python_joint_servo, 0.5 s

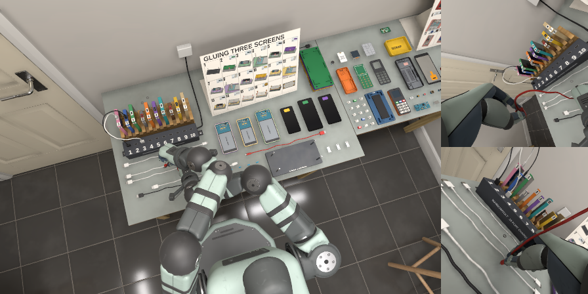R joints 106 -19 59 83 61 24 13, 498 132 44, 10 8 -99, 99 3 11, 0, tips 12 35 105, 13 46 106, 5 37 58, -8 35 51. L joints 157 -9 37 96 71 -35 1, 482 156 311, -19 36 -91, -88 -47 0, 0, tips 12 -32 104, 14 -47 105, 6 -38 52, -8 -36 47. Torso joints 693. Base. Camera 243 69 1253, 25 -9 -96, -28 -96 2
right.servo_j([1.847, -0.333, 1.037, 1.449, 1.060, 0.426, 0.235])
right.gripper.move(0.000)
right.move_thumb(0.012, 0.035, 0.105)
right.move_index(0.013, 0.046, 0.106)
right.move_middle(0.005, 0.037, 0.058)
right.move_ring(-0.008, 0.035, 0.051)
left.servo_j([2.734, -0.149, 0.654, 1.669, 1.240, -0.607, 0.011])
left.gripper.move(0.000)
left.move_thumb(0.012, -0.032, 0.104)
left.move_index(0.014, -0.047, 0.105)
left.move_middle(0.006, -0.038, 0.052)
left.move_ring(-0.008, -0.036, 0.047)
torso.move(0.693)
base.move(0.000, 0.000, 0.000)

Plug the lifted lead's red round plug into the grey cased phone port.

right.servo_j([1.845, -0.337, 1.034, 1.444, 1.061, 0.423, 0.234])
right.move_thumb(0.013, 0.042, 0.103)
right.move_index(0.015, 0.039, 0.103)
right.move_middle(0.005, 0.037, 0.057)
left.servo_j([2.735, -0.149, 0.653, 1.668, 1.240, -0.608, 0.010])
left.move_thumb(0.016, -0.055, 0.094)
left.move_index(0.019, -0.023, 0.093)
